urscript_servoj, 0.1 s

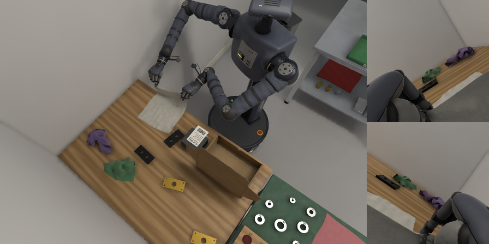R joints 31 72 -57 105 45 -2 30, 556 -283 104, 43 34 -83, 77 34 54, 0, tips 13 42 124, 17 52 126, 6 45 63, -10 43 56, -22 41 51. L joints 61 -3 -105 99 -8 -111 111, 475 -109 103, 58 -1 -82, -81 -17 -57, 0, tips 5 -46 123, 18 -44 123, 6 -45 62, -10 -43 56, -22 -42 51. Torso joints 729. Base. Camera 847 605 1386, -20 -40 -89, -84 54 -5
servoj([0.5456, 1.2604, -0.9945, 1.8317, 0.7843, -0.0268, 0.5288]) # right
rq_move(255) # right
set_thumb([0.013, 0.042, 0.124]) # right
set_index([0.017, 0.052, 0.126]) # right
set_middle([0.006, 0.045, 0.063]) # right
set_ring([-0.010, 0.043, 0.056]) # right
set_little([-0.022, 0.041, 0.051]) # right
servoj([1.0721, -0.0593, -1.8269, 1.7336, -0.1422, -1.9293, 1.9377]) # left
rq_move(255) # left
set_thumb([0.005, -0.046, 0.123]) # left
set_index([0.018, -0.044, 0.123]) # left
set_middle([0.006, -0.045, 0.062]) # left
set_ring([-0.010, -0.043, 0.056]) # left
set_little([-0.022, -0.042, 0.051]) # left
set_torso([0.729])
set_base([0.000, 0.000, 0.0000])

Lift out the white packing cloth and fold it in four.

servoj([0.9016, 1.2437, -1.3836, 1.7682, 0.8437, 0.0050, 0.5464]) # right
rq_move(254) # right
set_thumb([0.016, 0.057, 0.118]) # right
set_index([0.020, 0.035, 0.119]) # right
set_little([-0.021, 0.041, 0.051]) # right
servoj([1.0270, -0.0332, -1.7609, 1.7160, -0.1588, -1.8947, 1.9056]) # left
rq_move(254) # left
set_thumb([0.016, -0.060, 0.119]) # left
set_index([0.020, -0.034, 0.119]) # left
set_little([-0.021, -0.041, 0.051]) # left
set_base([0.000, 0.000, -0.0004])
